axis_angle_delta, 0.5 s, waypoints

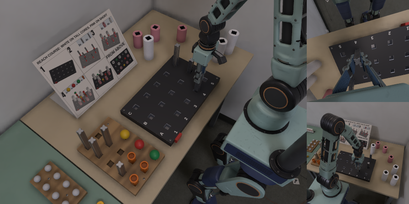R 329 -98 123, 0 0 -100, -1 100 0, 19. Camera 84 574 929, 33 -46 -82, -80 -59 0

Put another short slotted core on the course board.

position: 0.0 0.2 -0.5; rotation: -0.09 -1.00 -0.01 0.7; gripper: 0.0
